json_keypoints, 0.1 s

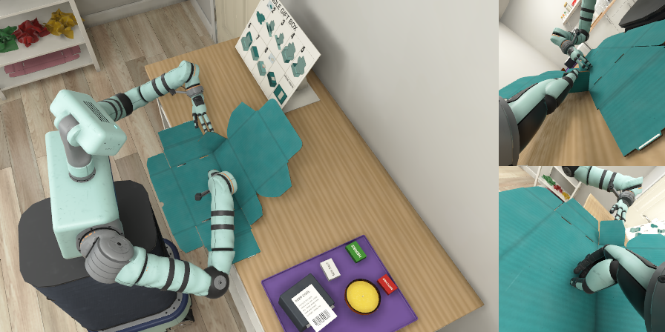R 420 31 855, -6 2 -100, 12 99 1, 7, tips 14 30 104, 19 49 105, 3 50 104. L 451 291 878, 5 -30 -95, -13 94 -30, 24, tips 47 -87 62, 22 -119 84, 3 -128 87. Base. Camera 298 -733 2202, 17 51 -84, 95 -30 1
{"right": {"points": [427.2, 29.1, 974.4, 418.1, 17.4, 854.5, 421.3, 44.6, 854.7], "thumb": [13.6, 29.5, 104.0], "index": [18.6, 49.4, 105.4], "middle": [3.4, 49.7, 104.5]}, "left": {"points": [444.7, 326.6, 991.9, 448.3, 311.4, 870.9, 453.8, 270.2, 884.1], "thumb": [46.7, -87.0, 62.1], "index": [22.5, -118.8, 83.8], "middle": [3.0, -127.6, 87.1]}, "base": [0.0, 0.0, 0.000]}

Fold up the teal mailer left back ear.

{"right": {"points": [426.8, 29.7, 965.3, 416.6, 14.3, 845.6, 420.1, 46.3, 845.6], "thumb": [12.0, 28.0, 105.1], "index": [20.0, 56.7, 107.2], "middle": [3.4, 50.1, 105.6]}, "left": {"points": [447.3, 285.9, 1005.8, 448.6, 278.7, 884.0, 454.3, 236.0, 894.7], "thumb": [47.1, -87.2, 62.6], "index": [22.4, -120.3, 81.3], "middle": [3.9, -128.7, 85.9]}, "base": [0.2, 0.0, 0.000]}
